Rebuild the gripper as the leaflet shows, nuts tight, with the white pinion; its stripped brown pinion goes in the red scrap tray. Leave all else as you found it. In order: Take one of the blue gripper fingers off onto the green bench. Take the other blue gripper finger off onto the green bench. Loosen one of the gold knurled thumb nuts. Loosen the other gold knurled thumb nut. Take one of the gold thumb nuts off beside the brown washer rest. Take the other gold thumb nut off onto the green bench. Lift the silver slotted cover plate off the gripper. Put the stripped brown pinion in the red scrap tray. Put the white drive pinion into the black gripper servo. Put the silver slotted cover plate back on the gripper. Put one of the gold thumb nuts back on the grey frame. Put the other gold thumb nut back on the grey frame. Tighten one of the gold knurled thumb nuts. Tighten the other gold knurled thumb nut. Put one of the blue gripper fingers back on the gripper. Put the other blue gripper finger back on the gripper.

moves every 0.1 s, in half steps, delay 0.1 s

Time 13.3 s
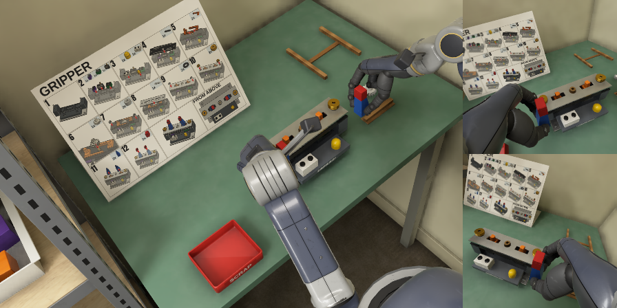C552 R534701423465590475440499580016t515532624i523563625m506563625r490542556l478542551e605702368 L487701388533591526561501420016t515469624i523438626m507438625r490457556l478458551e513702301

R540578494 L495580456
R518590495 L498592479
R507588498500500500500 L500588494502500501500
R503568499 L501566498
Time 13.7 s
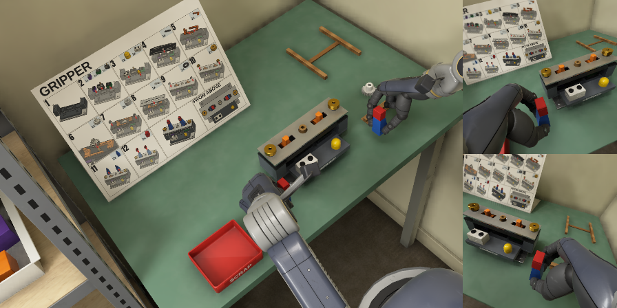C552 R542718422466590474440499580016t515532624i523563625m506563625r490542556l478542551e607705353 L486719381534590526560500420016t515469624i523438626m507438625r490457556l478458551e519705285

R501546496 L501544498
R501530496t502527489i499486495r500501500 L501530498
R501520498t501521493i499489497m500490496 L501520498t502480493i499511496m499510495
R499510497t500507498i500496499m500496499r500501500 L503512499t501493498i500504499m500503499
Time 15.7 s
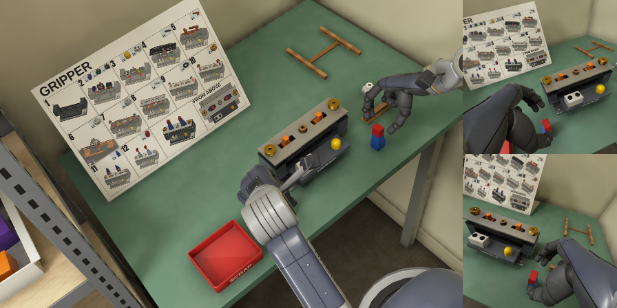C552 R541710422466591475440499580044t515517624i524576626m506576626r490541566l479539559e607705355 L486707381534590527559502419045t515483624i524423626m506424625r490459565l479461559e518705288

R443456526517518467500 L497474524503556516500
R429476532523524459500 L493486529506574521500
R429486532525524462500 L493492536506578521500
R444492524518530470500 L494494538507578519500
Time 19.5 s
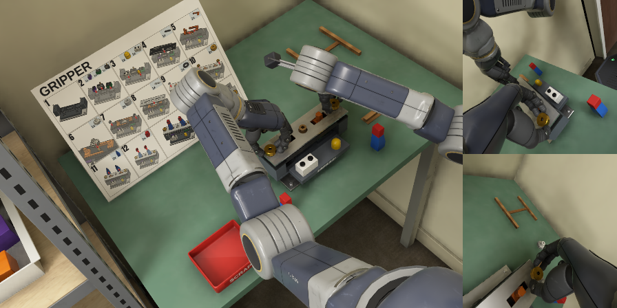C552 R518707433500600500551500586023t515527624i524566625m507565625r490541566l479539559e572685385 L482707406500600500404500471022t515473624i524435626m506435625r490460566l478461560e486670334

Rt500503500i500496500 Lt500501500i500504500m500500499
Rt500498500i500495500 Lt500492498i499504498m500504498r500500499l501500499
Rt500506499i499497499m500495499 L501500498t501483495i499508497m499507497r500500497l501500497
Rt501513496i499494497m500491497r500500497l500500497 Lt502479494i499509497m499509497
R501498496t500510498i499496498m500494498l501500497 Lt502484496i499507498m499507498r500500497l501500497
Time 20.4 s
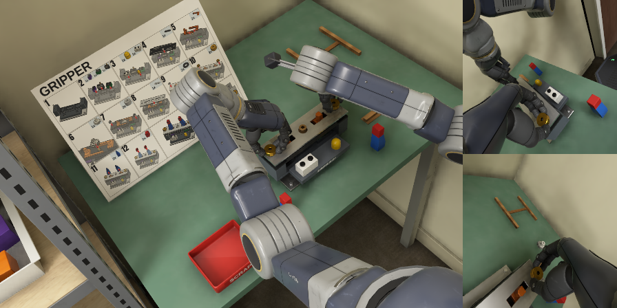C552 R518707433500600500551500586018t516530624i524563625m506564625r490540562l479539556e572685385 L482707406500600500404500471018t515471624i524438625m506437625r490460561l479461555e486670334

R501498496500478500500t501518494i498490497m500489496r500501497l500500498 L503498499500478500500t502479493i498511497m500510496l500500498
R501498496500438500500t502519493l500500498 L503498499500438500500r500499497l500499498
R501498498500410500500t501518494i499489496r500501497l500500498 L503498499502410501500t502478493
R501498498499396502500m499489495l500501498 L501498498500396500500l500499499
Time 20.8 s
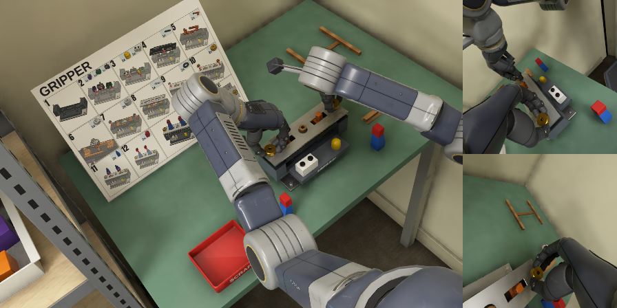C552 R518707433500600500531500595017t516531623i524563625m506563625r490541559l479540553e577688385 L482707406500600500413500451017t515471624i524438625m506438625r490460558l479460553e488677330

R501498498499388502500e578526493 L501500498500388500500e557564451
R501498498500384500500t500519494i498490497r499501499 L501500498500384500500r500499499l500499499
R501498496500384500500 L501500498500384500500
R501498498500386500500 L501500498500386500500
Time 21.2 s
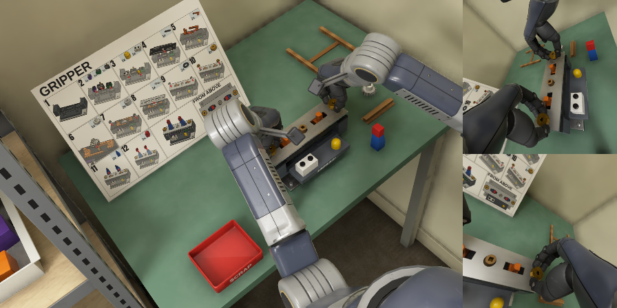C552 R518707433501600499450501587017t516530624i524562625m505563625r490542557l479541551e593694383 L482706406500600500479500402017t515470624i523438626m506438625r490459557l478459552e499692318

R501500498499386502500 L501500498500386500500r499498499
R501500498499384502500 L501500498498384499500
R499498497500384500500 L501500498498384499500
R499498497500384500500 L501500498497384501500
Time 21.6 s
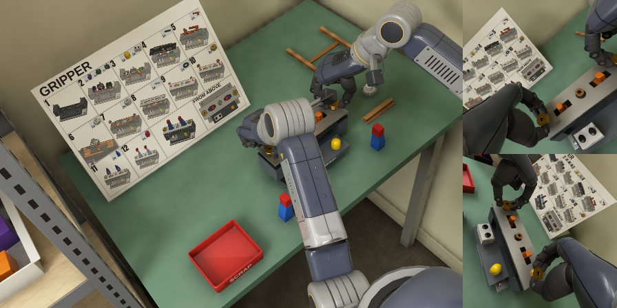C552 R518707433501600500401501516017t516530624i524562625m505562624r490542556l478541551e599689390 L482706406501600501562500422017t515470624i524438626m506437625r490457556l478459551e509694318

R499500497499384502500t500520493i498491497m500491497r500501499l500501500 L501500498497384501500
R499500497498384499500 L501500498498384499500
R499498497498394499500t499514496i499494498m500494498 L501500496498396499500t502485495i499508497m499507497
R499498496500436500500t500504499i500498499m500498499r500499500l500499500 L501500496497436501500t501496499i500502499m500502499
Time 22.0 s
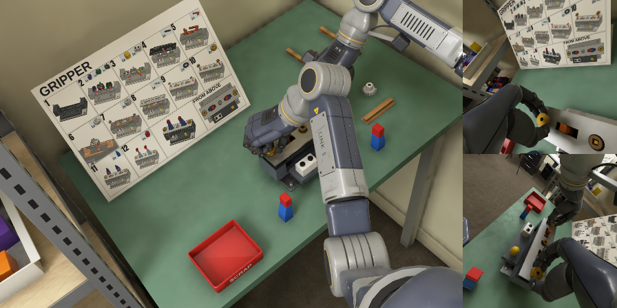C552 R518707434500600500425500434017t517530624i523562625m505562625r490543556l478542551e590673404 L482706406501600502600500499017t515470624i523438626m506437625r490457556l478459551e515685332

R497498495500478500500t499499500i500501500m500501500 Lt500501500i500499500m500499500
Rt499498500i500502500m500502500 Lt500502500i500497500m501498500
R499498496501514498500t499497500i500503500m500504500 L501500496499514497500t500503500i499496500m500497500
R501500496501556498500t499496500i500505500m500505500r500500501l501500501e545544485 L501500498499556497500t500504500i499495500m500496500
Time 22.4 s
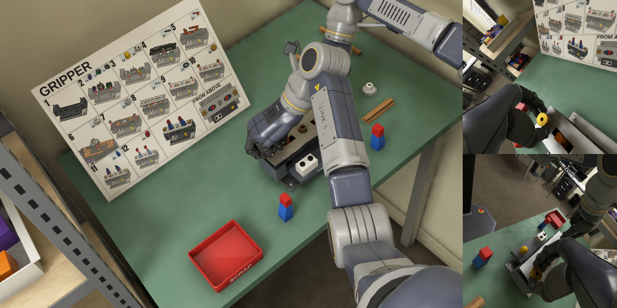C552 R518706434499600500447499415021t518528624i524564625m505563625r490542556l478541551e584666407 L482706406499600501596500527021t515472624i524436626m506436625r490457556l478459551e517679338

R501500496501596498500t498496500i500505500m500505500r500500503 L501500498500596500500t500504500i500493500m500494500r500501502l501502503
R502498494500612500500m501504500r500499503l501499505 L502498494500612500500i500496500r500502506l501502506
R502498494500616500500i500502500r500499506l500499504 L500498494502614501500m500498500r500501505l500501504
R499498496500616500500t499500500l501498504 L499500497502616501500r501503504l500500502
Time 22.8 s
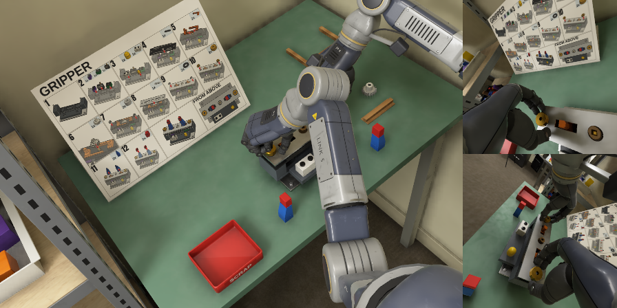C552 R518707434500600500407501462030t516523624i524569625m506569625r490541558l478541553e596680400 L483707406501600500594499466031t514476624i523429625m506430625r490458558l479460554e513690326

R497498497500614500500l501498503 L499500497500616500500r500502503l500500502
R499500497500614500500r500500502l501499503 L497498497500614500500r500501503
R499500497500614500500r500500502 L498498499503614499500r500500502
R499498497501616498500r500500502 L498498499503616499500r500500502l500500502
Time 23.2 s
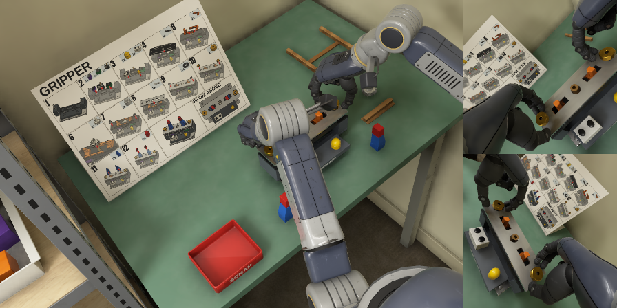C552 R518707433500600499412500548031t515523624i524570625m506570625r490540563l479538558e599692386 L483707406500600499533499406032t514477624i523429625m506430625r490461563l478461557e506695317

R499498497501616498500r500500502l500501501 L498498499501616498500r500500502
R499500497501616498500e436480509 L498498499501616498500r500499501
R501500498501614496500t500504500i500496500m500496500 L499498497501614498500t501495500i500505500m500505500r500499501l501500501
R501498498501608496500 L501498498501608498500
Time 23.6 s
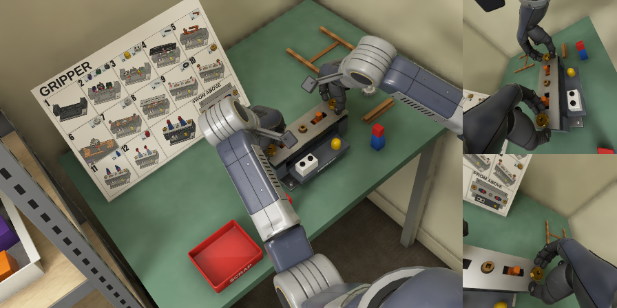C552 R518707433499600499482501598031t515523624i524570625m506570625r490540566l479539559e589692384 L482707406499600500447500415032t514477624i523429625m506430625r490460566l478461559e495687322

R501498496501600498500t500504500i500496500m500496500 L501496498501600498500i500505500m500505500
R501496496501566498500t500504500i500496500m500496500 L501494496500566500500t500496500i500505500m500505500
R501496496501526498500i500496500m500496500 L501496496500524500500t500501500i500505500m500505500
Rt500503500i500496500m500501500 L503498497i500501500m500502500
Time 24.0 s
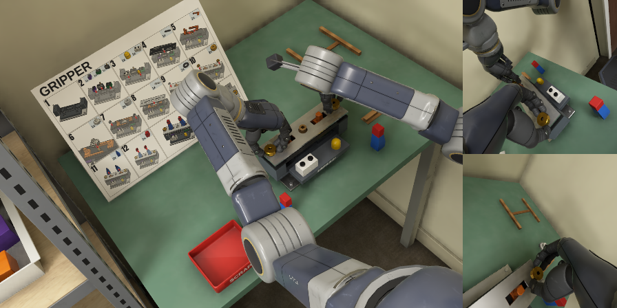C552 R518707433499600500549500587022t515528624i524565625m506566625r490540566l479539559e573685385 L482707406500600500405500469022t515472624i523435626m506436625r490460566l479461560e486671334

R501498496t500499500i500496500 Lt500493498i500504498m500502498r500500499l500500499
R499500496499496497500t500506498i499498499m500497498 L499498496500496500500t501483495i499507497m500505497r500500497l500500497
R501500498498464499500t501513496i498494498m500492498r500500497l500500497 L499500497500466500500t502477493i499509497m499508496
R501500498500424500500t501511497i499495498m500493498l501500497e561530500 L501498498500426500500t502481495r500500497
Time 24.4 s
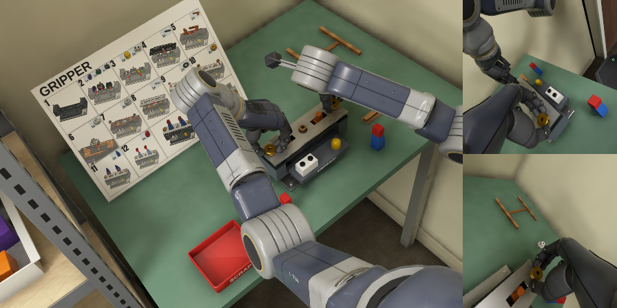C552 R518706433500600500551500586021t516529624i524563626m506566625r490540566l479539559e572685385 L482707406500600500405500470019t515472624i524437625m506437625r490460565l479460559e486671334

R503498497500402500500t501512497i499494498r500500497 L503498497500400500500t502483495r500500497l501499498
R501498496500390500500r500500497l501501498 L503498497500390500500t502484495m500508497l501499498
R501500498500386500500t500513497i499493498m499494498l501500498 L503498499500386500500r500500497l501499498
R501500498499386502500t500514496m499493498r500500497l500500498e565512502 L503500499500386500500t503485495r500500497l500500498
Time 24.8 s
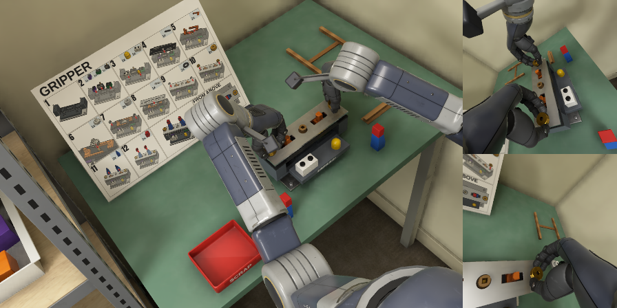C552 R518707433501600500483500599018t516530624i524563625m506564625r490540562l479539556e588692384 L482707406500600500446500416018t514470624i524437625m505437625r490460561l479460555e494687322

R501498496499384502500t500516495i499492498m500492497r500500497l500500498 L503500499500386500500
R501500498500384500500l500500498 L503500499500384500500i498508498r500499497l500500498
R501500498500384500500t501515495r500501497l500501498 L503500499499384502500
R501500498499384502500i499494498l500501498 L502500501499386502500
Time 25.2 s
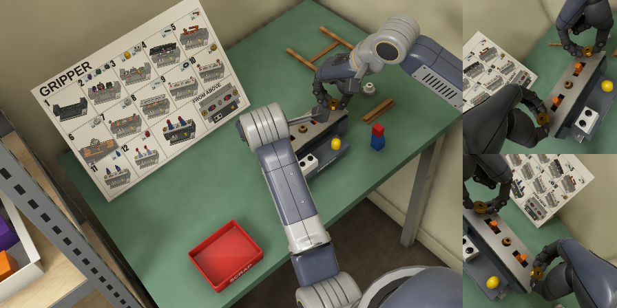C552 R518707433501600500413501549017t515530624i524562625m506564625r490540559l479540553e599692387 L482707406501600500531500405018t515470624i524437625m506437625r490460559l479460553e505695316

R501500498499384502500 L500500500498386499500t502486496r499499499l500499499
R499500497499386502500 L500500500498384499500
R499500497500386500500r500501499l500501499 L501500498497384501500
R499500497500384500500 L501498498497384501500t502484496m500506498r500499499l500499499
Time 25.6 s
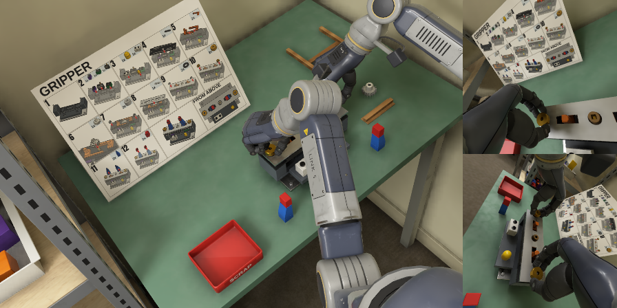C552 R518706433500600500407500464018t515530624i524562625m506563624r490541557l479541552e596681400 L482707406501600501593499464018t515471624i523437625m506438625r490459557l478459552e512690325

R497498497500410500500t500508498i499497499m500497499 L501498498497410501500t501492498i500504499m500503499
R497498495500456500500t499500500i500499500m500499500r500499501l500499501 L501498498497456501500t500499500i500499500m500501500r500501500l500501500
R497498495500486500500t499498500i500501500m500502500 Lt501501500i500498500m500499500r500501501l500501501
R499498496500500500500t499497500i500502500m500503500 Lt501502500i500497500m500497500
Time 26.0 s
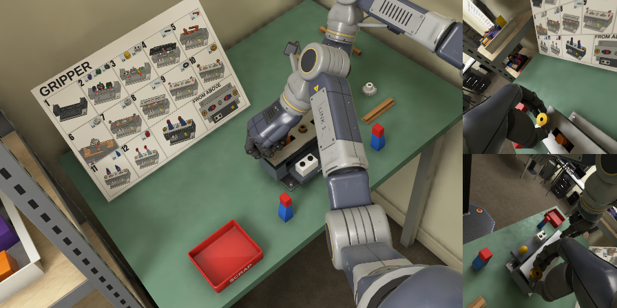C552 R518706434500600500446500416019t517529624i524563625m507563625r490542556l478541551e584666407 L482706406500600501596500526019t515471624i524437625m506437625r490458556l478458551e516679338

R499500496500530500500t499497500i500504500m500504500 L501500498500528500500t501503500i500496500m500496500
R501502498501574498500t499497500i500504500m500504500 L501500498500576500500t500504500i500495500m500495500r500500502l501500501
R503500497501604498500e571578460 L502500494500606500500t500503500m500496500r500502503l501501504
R502496494502614501500i500503500m500502500r500500502l501499502 L502498494500614500500r500501505l500500503
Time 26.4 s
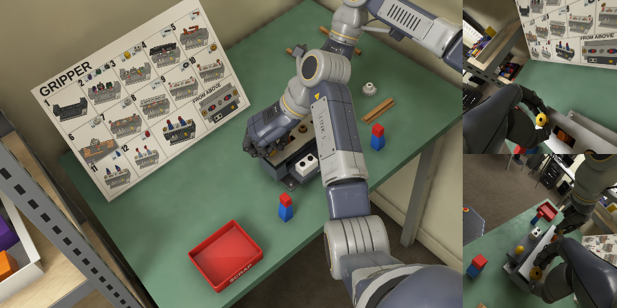C552 R518707434500600500426500433027t516525624i524566625m507567625r490541557l478541552e590673405 L482707407500600501600500500027t515475624i523432625m506433625r490459557l478459552e515684333

R500496494502616501500r500498503l501499504 L501498496500616500500l500502505
R499498497500616500500i500502500m500501500r500499506l500499503 L499500497500616500500m500499500
R498500499500616500500r500500504 L499500497500614500500r500500502l501501503
R497500497500614500500r500500503l500500503 L499500497503614499500r500500502
